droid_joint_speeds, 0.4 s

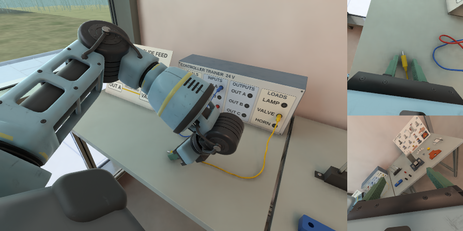R joints 131 120 -13 132 -53 90 56, 191 -402 413, 91 4 -42, -15 -89 -42, 110. L joints 141 35 -126 113 -93 100 167, 454 307 16, -5 64 -77, 100 7 0, 35. Torso joints 357. Base. Head 45 36. Camera 193 61 423, 57 57 -59, 70 -71 0

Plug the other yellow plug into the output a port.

[-0.01, 0.00, 0.01, 0.00, 0.00, 0.00, 0.00, 0.00, -0.01, 0.00, 0.00, -0.03, 0.01, 0.00, -0.01, 1.00, 0.000, 0.000, 0.000, 0.000, 0.00, 0.00]
